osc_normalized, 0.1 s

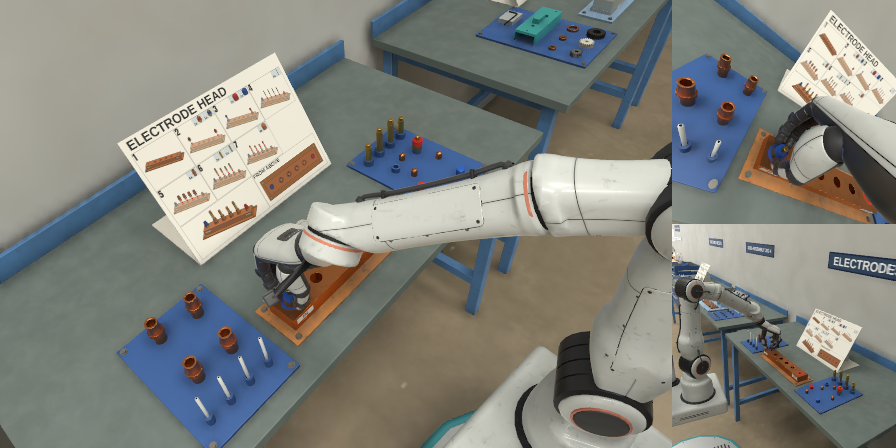R 539 201 61, -1 0 -100, 100 1 -1, 28, tips 21 42 177, 34 91 178, 9 91 178, -14 57 94, -30 56 84. Base. Camera 46 449 826, 54 -41 -73, -66 -75 -7

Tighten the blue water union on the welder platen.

[0.000, 0.000, 0.000, 0.001, -0.001, 0.108, 0.59, 0.000, 0.000, 0.000, 0.000, 0.000, 0.000, 0.000, 0.000, 0.000, 0.000, 0.000, 0.000, 0.000, 0.000, 0.000, 0.000, 0.000, 0.000]
